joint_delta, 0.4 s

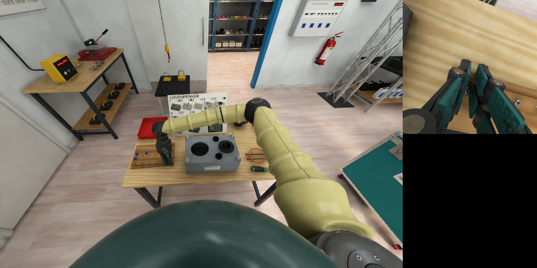R joints 82 12 75 97 -84 -77 -97, 577 163 46, -26 -1 -96, -1 100 -1, 10. Torso joints 749. Base. Head -5 48. Camera 129 -7 776, 67 -6 -74, -9 -100 0

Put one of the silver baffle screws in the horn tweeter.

R530533523544523474509490 T501 B500500500 E500500
